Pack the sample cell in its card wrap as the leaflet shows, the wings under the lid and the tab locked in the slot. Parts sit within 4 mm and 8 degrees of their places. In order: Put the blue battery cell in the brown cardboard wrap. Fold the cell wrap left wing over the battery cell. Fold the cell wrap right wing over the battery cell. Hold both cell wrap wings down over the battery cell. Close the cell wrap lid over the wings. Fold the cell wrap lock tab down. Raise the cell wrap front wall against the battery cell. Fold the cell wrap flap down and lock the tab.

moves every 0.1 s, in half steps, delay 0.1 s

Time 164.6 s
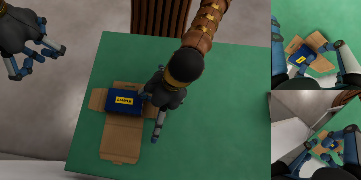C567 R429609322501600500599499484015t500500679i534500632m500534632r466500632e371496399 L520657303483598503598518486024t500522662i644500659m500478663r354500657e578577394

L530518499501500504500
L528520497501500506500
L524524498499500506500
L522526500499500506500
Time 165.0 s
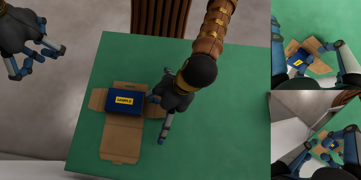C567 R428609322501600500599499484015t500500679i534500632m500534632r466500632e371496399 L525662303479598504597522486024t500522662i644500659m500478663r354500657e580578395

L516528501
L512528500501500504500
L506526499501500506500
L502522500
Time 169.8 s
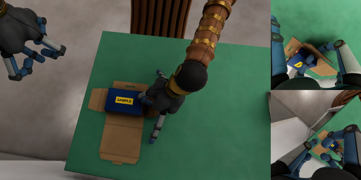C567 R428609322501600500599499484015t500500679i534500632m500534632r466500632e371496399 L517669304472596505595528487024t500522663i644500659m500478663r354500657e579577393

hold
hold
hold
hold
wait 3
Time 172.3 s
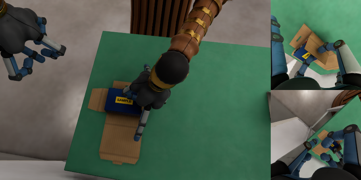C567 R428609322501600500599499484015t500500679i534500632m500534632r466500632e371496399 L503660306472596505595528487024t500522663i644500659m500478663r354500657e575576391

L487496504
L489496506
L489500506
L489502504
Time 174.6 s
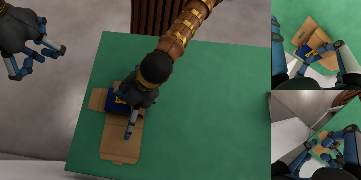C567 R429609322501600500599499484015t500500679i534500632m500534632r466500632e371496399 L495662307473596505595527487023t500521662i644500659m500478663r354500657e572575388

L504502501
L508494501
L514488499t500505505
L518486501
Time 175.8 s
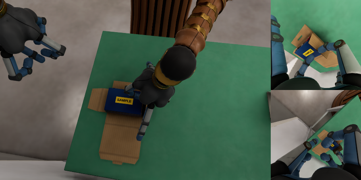C567 R428609322501600500599499484015t500500679i534500632m500534632r466500632e371496399 L507654305472596505595528487025t500523663i644500659m500478663r354500657e577577393

L530484499
L528482497
L526484497
L524484498
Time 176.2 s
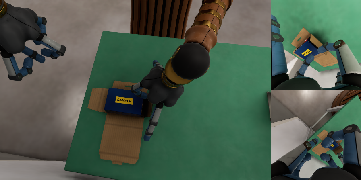C567 R429609322501600500599499484015t500500679i534500632m500534632r466500632e371496399 L513651305472596505595528487024t500522663i644500659m500478663r354500657e579578395

L520484498
L516486499
L508492501
hold
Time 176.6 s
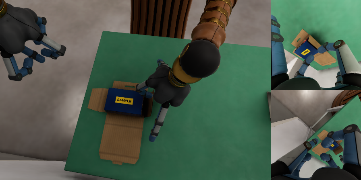C567 R428609322501600500599499484015t500500679i534500632m500534632r466500632e371496399 L517648304472596505595528487024t500522663i644500659m500478663r354500657e580578396

L502498502
L502498502
hold
Rt500486505i506500514m500503511r494500514
Rt500452512i536500539m500521534r464500539
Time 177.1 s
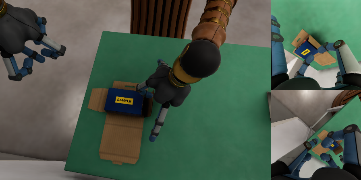C567 R428609322501600500599499484015t500499679i534500633m500534633r466500633e371496399 L517648304472596505595528487024t500522663i644500659m500478663r354500657e580578396

Rt500424509i576500541m500552545r424500541
Rt500416496i589500517m500565532r411500517
Rt500437488i569500492r431500492
Ri536500485m500524500r464500485
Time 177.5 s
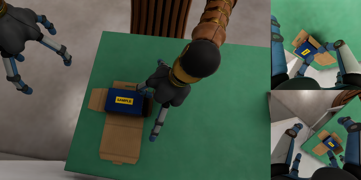C567 R428609322501600500599499484160t500412687i617500675m500592680r383500675e371496399 L517648304472596505595528487024t500522663i644500659m500478663r354500657e580578396

Ri515500490m500512499r485500490
Ri510500492m500507499r490500492
Ri507500494r493500494
Rt500505500m500498500
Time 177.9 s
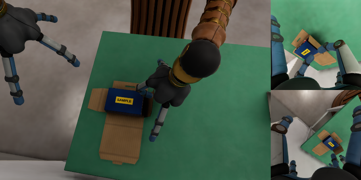C567 R428609322501600500599499484196t500391679i643500660m500609679r357500660e371496399 L517648304472596505595528487024t500522663i644500659m500478663r354500657e580578396

R504502501t500511500m500492500
R504508501t500512500m500488500
R506510501t500509500m500489500
R506510499t500506500m500489500
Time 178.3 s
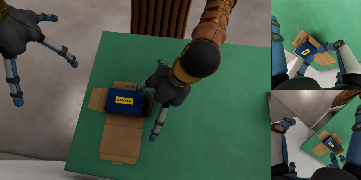C567 R429610322501600500599499484177t500402679i646500658m500599679r354500658e372497399 L517648304472596505595528487024t500522663i644500659m500478663r354500657e580578396

R506510499t500505500m500489500
R506510501500500498500t500505500m500489500
R506512501t500506500m500489500
R506514501t500507500m500489500
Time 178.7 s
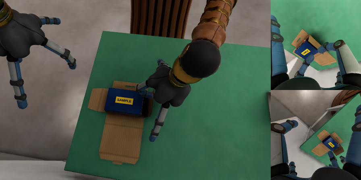C567 R430613321502600500599498484157t500410679i646500658m500586679r354500657e373499398 L517648304472596505595528487024t500522663i644500659m500478663r354500657e580578396

R508514501t500508500m500489500
R510516500t500508500m500489500
R510516498t500508500m500489500
R508514497t500508500m500488500
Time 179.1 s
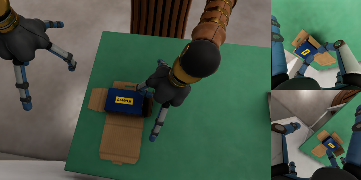C567 R431617321502600500599498484134t500420679i646500658m500573679r354500657e374501398 L517648304472596505595528487024t500522663i644500659m500478663r354500657e580578396

R506516499500500498500t500508500m500488500
R508518501t500508500m500488500
R508518501t500509500m500488500
R508516499498500500500t500511500m500487500
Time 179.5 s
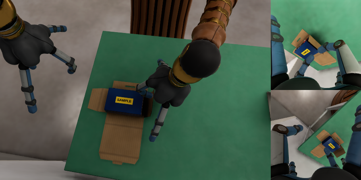C567 R432621320503600500599497484109t500430679i646500658m500558679r354500657e375504397 L517648304472596505595528487024t500522663i644500659m500478663r354500657e580578396

R510518498t500512500m500487497
R510520500t500512499m500487491e510510488
R510520498500500498500t500513499m500488488
R510520498t500513498m500489487
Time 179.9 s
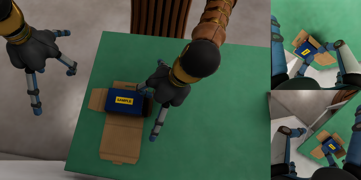C567 R434626319503600500599497484077t500445679i646500658m500541673r354500657e377507396 L517648304472596505595528487024t500522663i644500659m500478663r354500657e580578396

R510520498t500511495m500490492
R510520498t500511491m500496496
R510520498t500510488m500497499
R510518498498500498500t500512490
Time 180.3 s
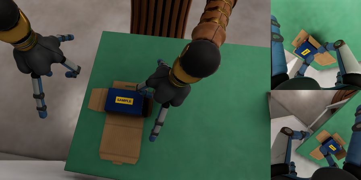C567 R435631319504600500599496484051t500461671i646500658m500531663r354500657e379510394 L517648304472596505595528487024t500522663i644500659m500478663r354500657e580578396

R508518497t500506498i499500501m500496498r501500501
R508520499t500496504i501500500m500499500r499500500
R510522500t500497500
R510520498500500498500t500502496
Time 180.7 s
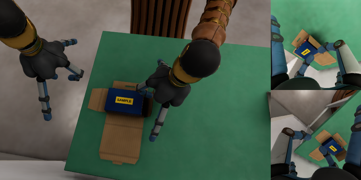C567 R437636318505600499599495484045t500465668i647500657m500529662r353500657e381514394 L517648304472596505595528487024t500522663i644500659m500478663r354500657e580578396

R510520498t500505495
R510522498t500501498i499500500m500498499r501500500
R508524499t500501498i497500503m500495497r503500503
R508522499500498500500t500502500i501500499m500501500r499500499
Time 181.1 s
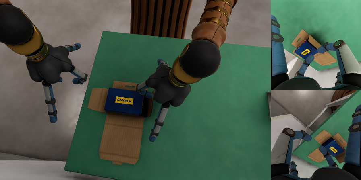C567 R438641317506600499599494484041t500468663i643500660m500529662r357500660e383518393 L517648304472596505595528487024t500522663i644500659m500478663r354500657e580578396

R510522498t500500499i503500497m500499500r497500497e514512489
R510522498498500498500t500501501i503500497m500503502r497500497e514512489
R510522500t500501500i502500498
R510522500
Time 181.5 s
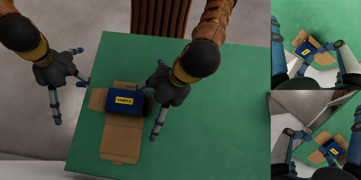C567 R440646316507600499599493485040t500469663i645500658m500528662r355500658e386520391 L517648304472596505595528487024t500522663i644500659m500478663r354500657e580578396

R510520498
R510520498500500498500
R512522498
R510522498
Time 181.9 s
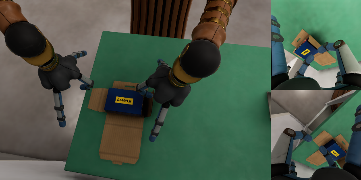C567 R442652315508600499599492485040t500470663i646500658m500529663r354500658e388524391 L517648304472596505595528487024t500522663i644500659m500478663r354500657e580578396

R508520499
R508518499
R508518499
R510518498500500498500
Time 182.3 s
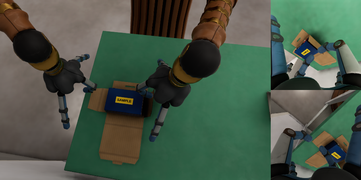C567 R443657315508600499599492485040t500470663i646500658m500529663r354500658e392527390 L517648304472596505595528487024t500522663i644500659m500478663r354500657e580578396

R509518496
R508518497
R508518499498500500500
R508516499
